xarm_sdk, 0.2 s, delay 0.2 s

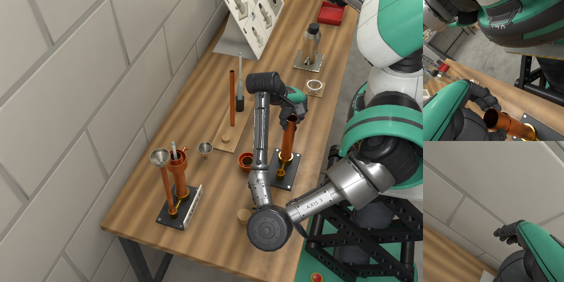R 564 -237 372, 0 0 -100, 100 0 0, 96, tips 15 -12 123, 21 106 124, 4 106 125, -13 107 122, -28 104 102. L 279 52 184, -1 0 -100, 50 87 0, 25, tips 16 -25 124, 24 -66 125, 6 -65 126, -10 -43 56, -22 -42 51. Camera 185 830 1009, 26 -59 -76, -94 -35 -5
right.set_servo_cartesian([564.2, -236.9, 372.1, -180.0, 0.0, 90.0])
right.set_gripper_position(850)
right.move_thumb(14.9, -11.9, 123.1)
right.move_index(21.1, 105.6, 124.2)
right.move_middle(3.9, 106.2, 125.3)
right.move_ring(-12.6, 106.7, 121.6)
right.move_little(-28.2, 104.3, 102.2)
left.set_servo_cartesian([279.3, 52.1, 183.6, -179.7, -0.2, 150.0])
left.set_gripper_position(226)
left.move_thumb(15.9, -25.0, 124.3)
left.move_index(24.2, -65.7, 125.5)
left.move_middle(5.5, -65.4, 125.7)
left.move_ring(-9.8, -43.1, 55.8)
left.move_little(-21.9, -41.8, 50.6)

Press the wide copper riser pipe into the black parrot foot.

right.set_servo_cartesian([564.5, -237.5, 371.6, -180.0, 0.0, 90.1])
left.set_servo_cartesian([280.9, 50.8, 201.8, -179.8, -0.2, 149.9])
left.set_gripper_position(280)
left.move_thumb(15.9, -21.8, 124.6)
left.move_index(24.4, -69.2, 125.7)
left.move_middle(5.5, -69.2, 125.9)
left.move_ring(-9.9, -43.3, 55.7)
left.move_little(-21.2, -41.0, 51.4)
